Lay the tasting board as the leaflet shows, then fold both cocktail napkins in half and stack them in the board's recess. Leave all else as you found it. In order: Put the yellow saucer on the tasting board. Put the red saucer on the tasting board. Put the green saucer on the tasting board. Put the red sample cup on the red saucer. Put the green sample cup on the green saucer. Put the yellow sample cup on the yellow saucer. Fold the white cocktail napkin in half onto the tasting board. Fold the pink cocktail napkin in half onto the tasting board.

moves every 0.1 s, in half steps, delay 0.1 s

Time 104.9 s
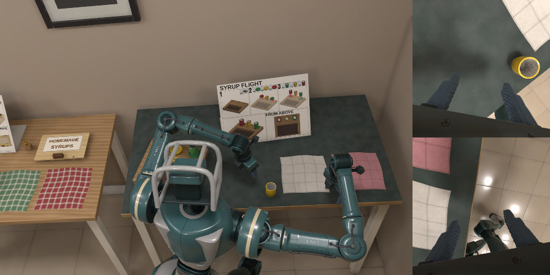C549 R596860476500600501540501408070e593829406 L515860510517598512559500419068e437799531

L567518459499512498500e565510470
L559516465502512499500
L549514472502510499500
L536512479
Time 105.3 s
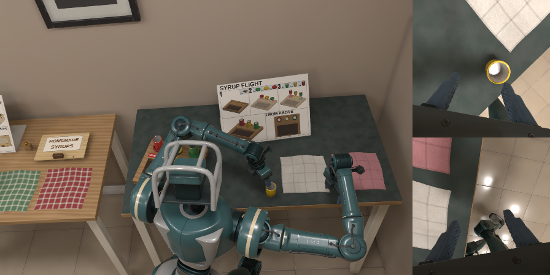C549 R596860476500600501540501408070e593829406 L529863501518598510551500414068e451801525

L528508484499504498500
L516504491
hold
hold
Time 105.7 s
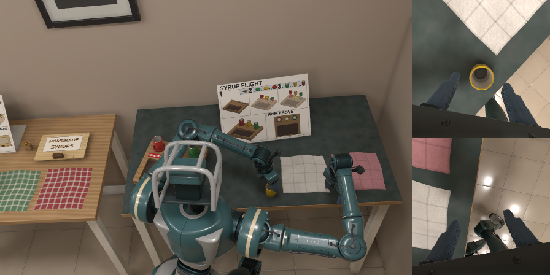C549 R596860476500600501540501408070e593829406 L535865498519598509548499412068e456804522

L502510499
L504522499500500500503
L501536502
L499542506500500500497
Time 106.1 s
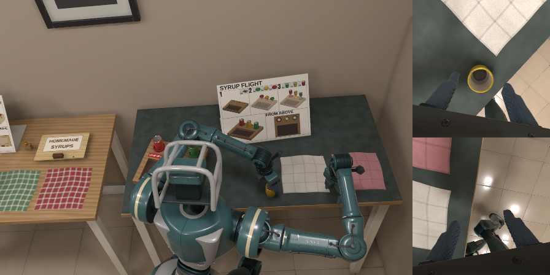C549 R596860476500600501540501408070e593829406 L536868498519598509548499412071e457805522

L501540504
L506534501500500500496
L506528501
L502520503
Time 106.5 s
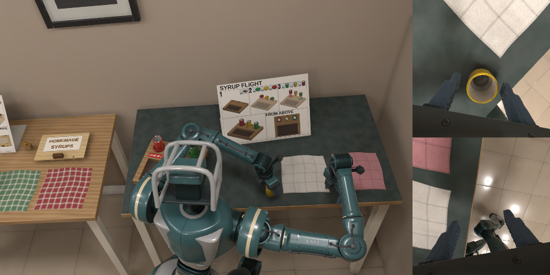C549 R596860476500600501540501408070e593829406 L536876498519598509548499412064e458809523

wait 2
L500500500
hold
L500500500500500500497
hold
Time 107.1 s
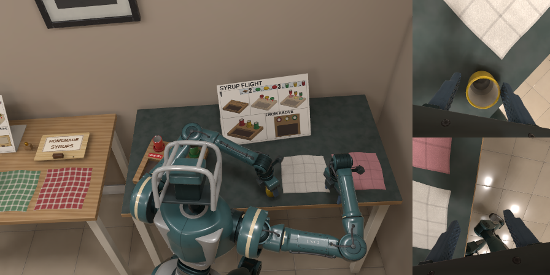C549 R596860476500600501540501408070e593829406 L536878499519598509548499412064e459810524

L500500500500500500497
L500500500500500500497
hold
L500500500500500500497
